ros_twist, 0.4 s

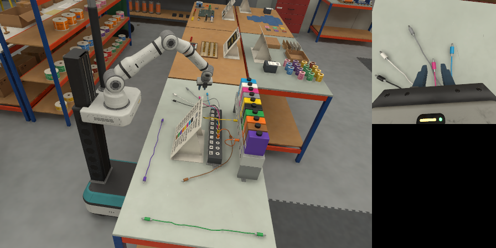R 584 397 105, -13 46 -88, 97 26 -1, 32. Base. Camera 599 -1275 1066, -5 78 -62, 99 12 7

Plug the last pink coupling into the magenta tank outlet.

twist: {linear: {x: -0.012, y: 0.013, z: -0.116}, angular: {x: 0.04, y: 0.00, z: 0.08}}
gripper: {position: 0.032}
cmd_vel: {linear: {x: 0.000, y: 0.000}, angular: {z: 0.000}}
